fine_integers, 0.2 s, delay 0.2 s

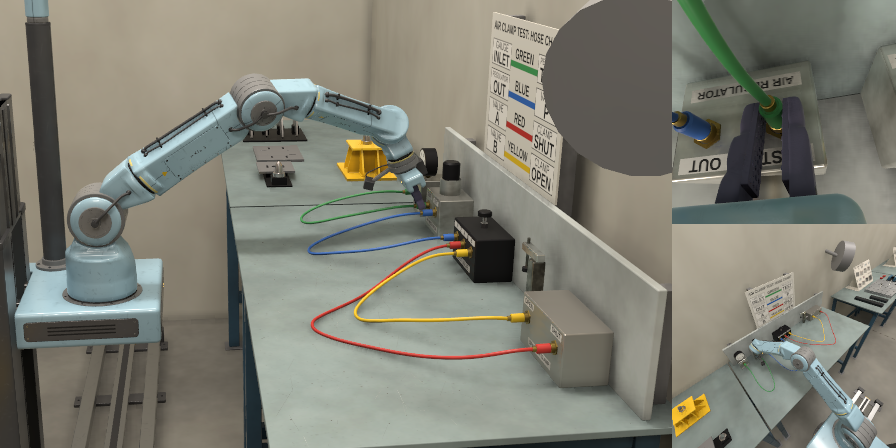R 776 100 921, 40 -1 -92, 0 100 -1, 13. Base. Camera 248 -1956 1519, 15 94 -30, 99 -16 2
77556,9969,92144,-27,27284,-138,1341,0,0,0

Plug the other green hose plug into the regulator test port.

77505,10180,92148,-23,27370,-118,2657,2,8,0
